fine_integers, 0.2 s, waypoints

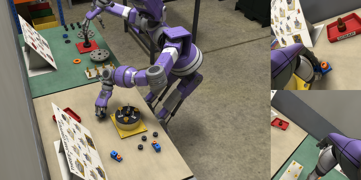R 422 -156 332, 0 0 -100, 100 0 0, 96, tips 15 -12 123, 21 106 124, 4 106 125, -13 107 122. L 551 239 31, 0 0 -100, -76 -65 0, 17, tips 16 -31 124, 23 -63 125, 5 -63 125, -10 -40 60. Base. Camera 888 1447 1211, -32 -70 -64, -90 43 -2
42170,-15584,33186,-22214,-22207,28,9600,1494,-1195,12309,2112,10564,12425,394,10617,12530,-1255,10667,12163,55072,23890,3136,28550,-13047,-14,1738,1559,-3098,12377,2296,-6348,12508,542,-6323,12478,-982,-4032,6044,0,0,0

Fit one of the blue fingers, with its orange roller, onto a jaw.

42165,-15583,33187,-22214,-22208,27,9600,1493,-1193,12310,2112,10562,12425,393,10616,12531,-1256,10666,12164,55070,23892,3153,28551,-13045,-14,239,1796,-5360,11555,2155,-5243,12112,517,-5160,11986,-983,-4032,5829,-9,5,0
